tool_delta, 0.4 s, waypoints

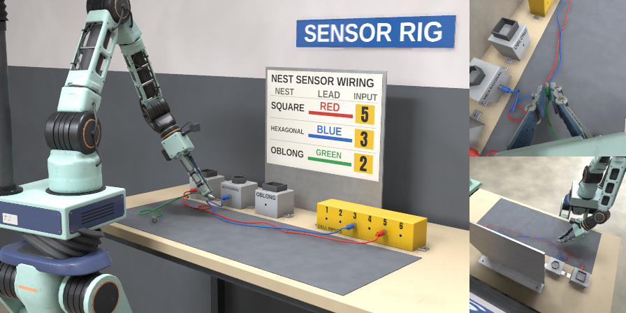R -91 430 1884, 53 82 -22, -19 -14 -97, 13. Base. Camera 517, 0 17 98, 100 0 0

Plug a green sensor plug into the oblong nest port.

R572483541531493470488 B500500500
